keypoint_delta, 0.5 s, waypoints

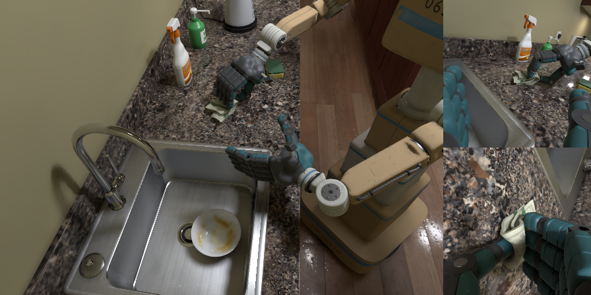R -29 734 848, -62 68 -39, -61 -73 -30, 13, tips 0 -19 178, 43 20 183, 14 20 183, -14 20 183, -43 20 183. L 63 661 567, -57 11 81, 78 -23 58, 156, tips 0 97 180, 43 -93 183, 14 -93 183, -14 -93 183, -43 -93 183. Camera 1650, -6 77 64, 100 8 0

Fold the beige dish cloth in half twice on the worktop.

R505490504521525509480476489t500479502i500515500m500515500r500515500l500515500 L500500500
